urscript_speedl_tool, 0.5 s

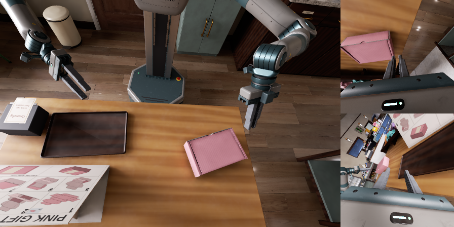R -292 558 350, 70 32 -64, -51 85 -12, 52. L 372 525 221, 16 85 -50, 95 0 32, 12. Base. Camera 1482, 10 90 44, 99 -11 0

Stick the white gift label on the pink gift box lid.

speedl(in_tool([0.116, 0.099, -0.177, -0.11, 0.74, 0.70]), a=5) # right
rq_move(151) # right
speedl(in_tool([0.000, -0.001, 0.000, 0.00, 0.00, 0.00]), a=5) # left
rq_move(232) # left
set_base([0.000, 0.000, 0.000])
